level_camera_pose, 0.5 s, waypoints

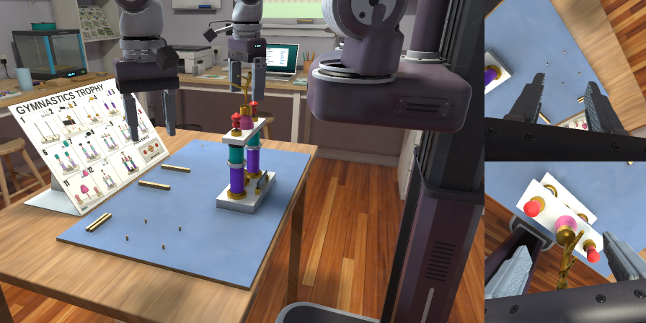R 9 183 842, 0 100 0, -51 0 86, 94. L -157 195 582, 0 100 0, -90 0 -43, 53. Base. Camera 471, 0 40 92, 100 0 0
R502546461500600500449500586094 L461549396500600500410500457053 B500500500

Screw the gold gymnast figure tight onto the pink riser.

R502546461500600500450500586002
